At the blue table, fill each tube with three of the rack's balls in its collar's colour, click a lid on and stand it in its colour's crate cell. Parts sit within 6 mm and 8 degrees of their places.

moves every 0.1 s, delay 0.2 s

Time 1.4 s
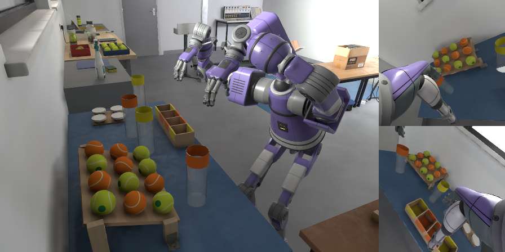C527 R499591554500600500428500430096t515488623i521606624m504606625r487607622e523600618 L524584467500600500572500570096t515512623i521394624m504394625r487393622e596562438

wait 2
Li501500500r500511501
Li502500500m501500500r500542494
Li502500500m502500500r502563467
Lr503550448
Lr502522457
Lr501502478
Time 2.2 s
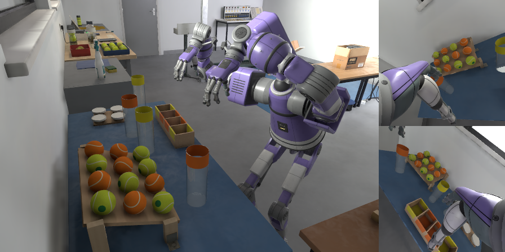C527 R499591554500600500428500430096t515488623i521606624m504606625r487607622e523600618 L524584467500600500572500570096t515512623i523394624m505394625r488451602e596562438

Lr500500492
Lr500500496
hold
Ri501500500r500489501
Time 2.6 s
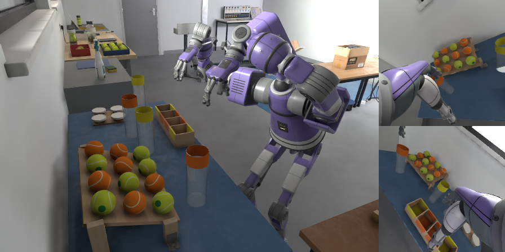C527 R499591554500600500428500430096t515488623i521606624m504606625r487607622e523600618 L524584467500600500572500570096t515512623i523394624m506394625r490460567e596562438

Ri502500500m501500500r500458494
Ri502500500m502500500r502437467
Rm502500500r503450448
Rr502479458
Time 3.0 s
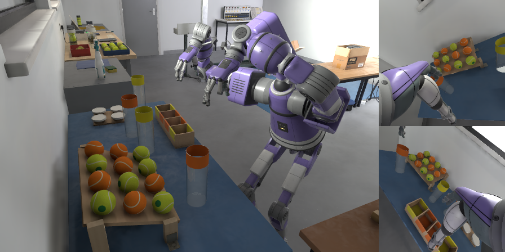C527 R499591554500600500428500430096t515488623i523605624m505606625r488561613e523600618 L524584467500600500572500570096t515512623i523394624m506394625r490460566e596562438

Rr501497480
Rr500499493
Rr500500495
R500498500 L500498500
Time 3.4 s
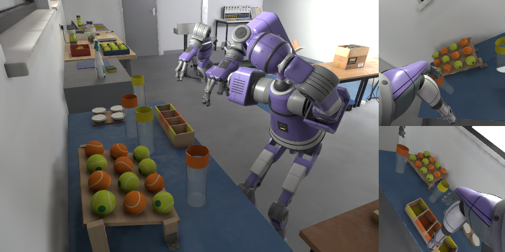C527 R499591554500600500428500430096t515488623i523606624m506606625r490540570e523600618 L524584467500600500572500570096t515512623i523394624m506394625r490460566e596562438

R500494500e496497497 L500493500e495502500
R501488501e495492496 L501487501e493500500
R501482501e495486496 L500482501e493495501
R500477500e494482495 L500477500e494491503
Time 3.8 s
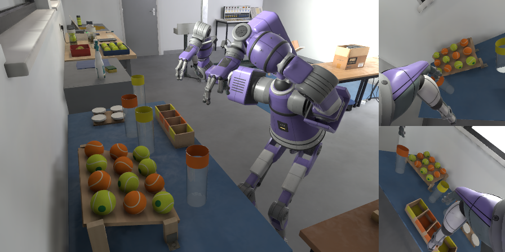C527 R499588555500600500428500430096t515488623i523606624m506606625r490540566e521599617 L525581467500600500572500570096t515512623i523394624m506394625r490460566e595562438

R500475500e494480495 L501475500e495489504
R500479500e497482497 L500479500e496488503
R500481500500500501500e500482500 L500481500e498487502
R500481500e500482500 L500481500499500501500e498487502
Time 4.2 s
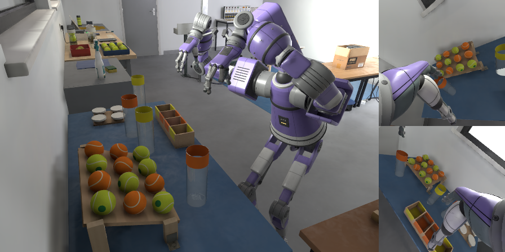C527 R499578555500600500428500430096t515488623i523606624m506606625r490540566e519591615 L525571467500600500572500570096t515512623i523394624m506394625r490460566e593557439

R500481500e500481500 L500480501e498486503
R500481500e500482500 L500482501e498486502
R500480500e500481500 L500481500e498485503
R500478500e500479500 L500479500e498484504
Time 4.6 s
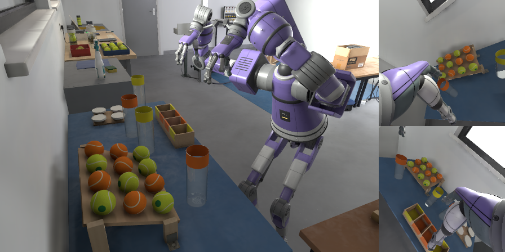C527 R499570555499600500428499430096t515488623i523606624m506606625r490540566e519583615 L525563467499600499572501570096t515512623i523394624m506394625r490460566e592552440

R500481500e501481501 L500480500e499485503
R500481500e501481501 L500481500e500484503
R500482500499500500500e501482501 L500482500e500484502
R500482500e502482502 L500482500e500484503
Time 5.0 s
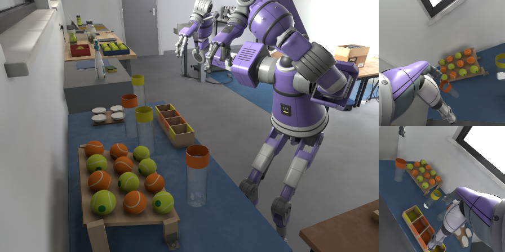C527 R499561555499600500428499430096t515488623i523606624m506606625r490540566e519574615 L525554467499600499572501570096t515512623i523394624m506394625r490460566e592545442

R501480500e502480502 L500480500e501483503
R500481500e502480502 L500481500e501483503
R500482500e502480502 L500482500e501483503
R500484500e502481502 L500484500e501485503
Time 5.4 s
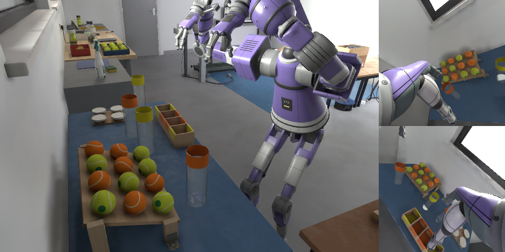C527 R500553555499600499428499430096t515488623i523606624m506606625r490540566e520565615 L525546467499600499572501570096t515512623i523394624m506394625r490460566e592537443

R500484500e502481502 L500484500e500486503
R499486499501500500500e503482503 L499487499e501488502
R499493499e504487504 L499494499501500499500e501491500
R499499499e503494503 L499500498
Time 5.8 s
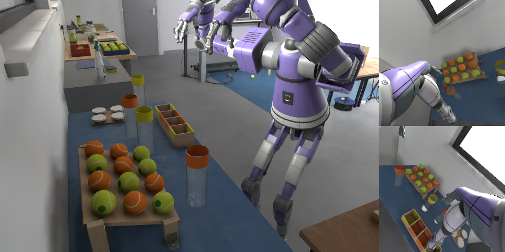C527 R499546555499600500428499430096t515488623i523606624m506606625r490540566e521558616 L525539467499600499572501570096t515512623i523394624m506394625r490460566e592532444

R499501500500500499500e501499501 L499502499
R500500500e499500499
Re499500499
hold
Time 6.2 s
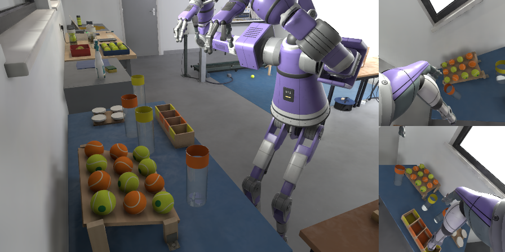C527 R499547554500600500428501430096t515488623i523606624m506606625r490540566e522556617 L524540466500600500572500570096t515512623i523394624m506394625r490460566e592531444

hold
B501497498
B503494496
L499500501 B505490494
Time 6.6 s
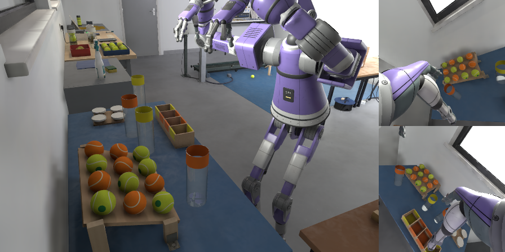C527 R499546555500600500428500430096t515488623i523606624m506606625r490540566e522556617 L524539467500600500572500570096t515512623i523394624m506394625r490460566e592531444

B506486492
B507482489
B508479487
B510476485
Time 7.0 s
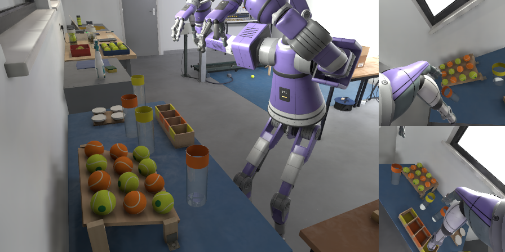C527 R494546560500600500427500432096t515488623i523606624m506606625r490540566e518556622 L517540471500600500574500568096t515512623i523394624m506394625r490460566e584531447

B512473484
B512470482
B513468480
B514466479
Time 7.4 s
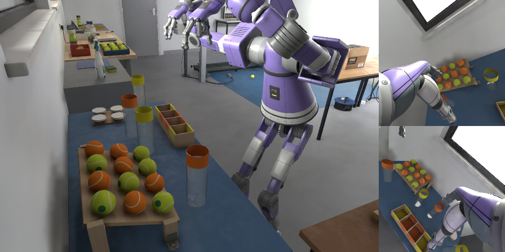C527 R484546571500600500423500436096t515488623i523606624m506606625r490540566e511556632 L502540481500600500577500564096t515512623i523394624m506394625r490460566e568531454

B515464478
B515463478
B516461476
B516460476
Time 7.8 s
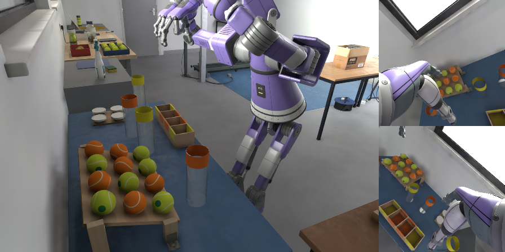C527 R471546587500600500420500441096t515488623i523606624m506606625r490540566e502556646 L484539496500600500581500559096t515512623i523394624m506394625r490460566e548531465

B516460476
B516461476
B516461476
B516461476
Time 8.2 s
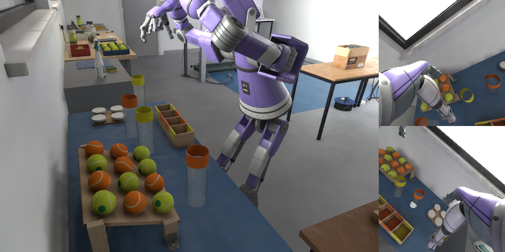C527 R458546605500600500415500447096t515488623i523606624m506606625r490540566e494556662 L465539514500600500585500553096t515512623i523394624m506394625r490460566e527531478

B515462477
B514464478
B514466479
B513468480
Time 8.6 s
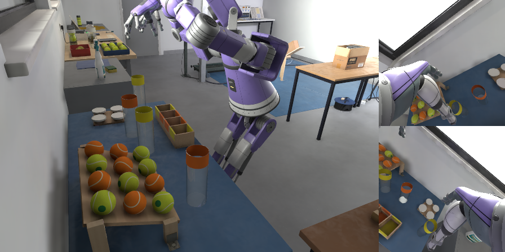C527 R447546624500600500412500453096t515488623i523606624m506606625r490540566e486556678 L447540532500600500588500547096t515512623i523394624m506394625r490460566e507531492

B513470482
B512473484
B510476485
B508479487
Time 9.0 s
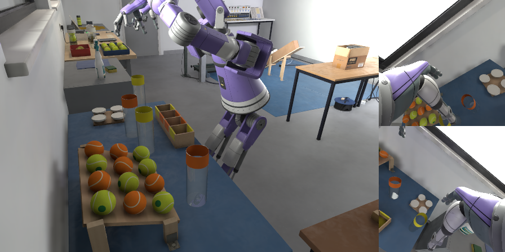C527 R439546639500600500409500457096t515488623i523606624m506606625r490540566e481556690 L434539548500600500591500542096t515512623i523394624m506394625r490460566e491531504

B507482489
B506486492
B505490494
B503494496
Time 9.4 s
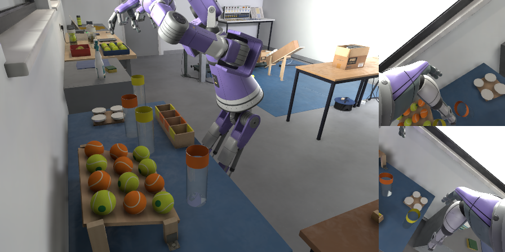C527 R435546648500600500408500461096t515488623i523606624m506606625r490540566e479556698 L427539557500600500592500539096t515512623i523394624m506394625r490460566e483531512

hold
hold
hold
hold
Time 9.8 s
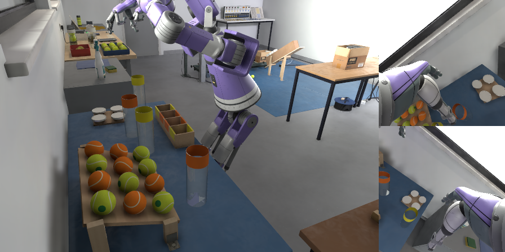C527 R434546650500600500408500461096t515488623i523606624m506606625r490540566e478556700 L426539559500600500592500539096t515512623i523394624m506394625r490460566e481531513

hold
hold
hold
R496504496499500500500t500502501i500496501m500498500 L500503495t500498501i500505501m500502500e504498493
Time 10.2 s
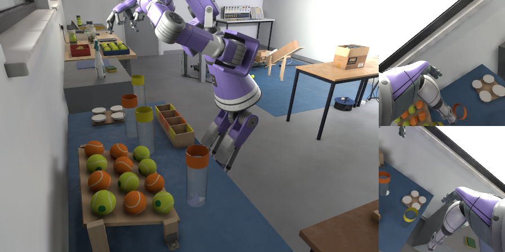C527 R434546650500600500408500461096t515488623i523606624m506606625r490540566e478556700 L426539559500600500592500539096t515512623i523394624m506394625r490460566e481531513

R491509491497501499500t500503501 L499507488500499500500t500493501i500508501m500508500e508496486
R483516484494502498500t500513503i500491502m500493501r500500498 L497512475500498500500t500489501i501507501m500512500e512497477
R476522477492503498500t500503501i501499500m500497500r500500499 L496517465500497500500t500493501i501505500m500505500e517499469
R470528472490504498500t500510502i500496501m500496500 L496522458500497500500t500495500i500505500m500505500e522498465
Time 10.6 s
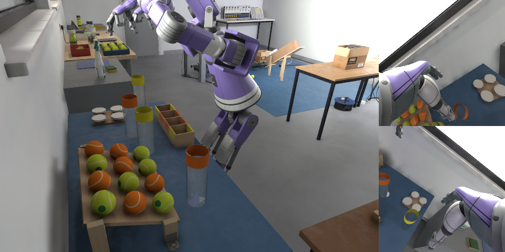C527 R431550646502600496407500462094t515492624i523600626m506603626r490540566e478557700 L425542554500600500592500540088t515505624i523402625m506402625r490460566e484530508

R468531470489504498500t500496499i500503499m500500499r500500501 L496524454500497500500t500492501m500504500r500500499e523502465
R467532469488504499500 L495524452500496500500t500499500i500501500m500502500r500499500e519511468
R467532468488504499500m500501500 L495525452500496500500t500493500i500504500m500504500e516517471
R466533468488504498500 L495526452500496500500t500502499i501500500m501500500
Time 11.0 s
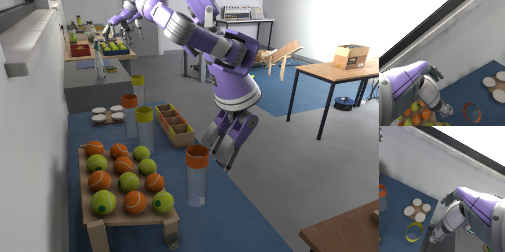C527 R417562633505598481405498468091t515494625i523600625m506601625r490540566e477558699 L423552535500600500590500544076t515498625i524407625m506407625r490460566e492532493

R467532468488504498500 L495525453500497500500i500499500
R471533467488505498500 L495524453500497500500i500498500r500501500
R476535465487505498500 L495525452500496500500m500499500
R484537463486505498500 L495526452500496500500
